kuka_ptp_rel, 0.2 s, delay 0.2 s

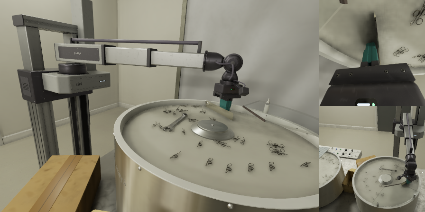R joints -8 215 207 0 -90 50, 863 120 270, 0 0 -100, -67 -75 0, 0. Torso joints 663. Camera 947 -577 463, -47 83 -29, 86 50 5

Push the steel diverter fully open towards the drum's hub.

PTP_REL {A1 0.24, A2 -1.9, A3 -1.9, A4 0.02, A5 0.03, A6 1.83}
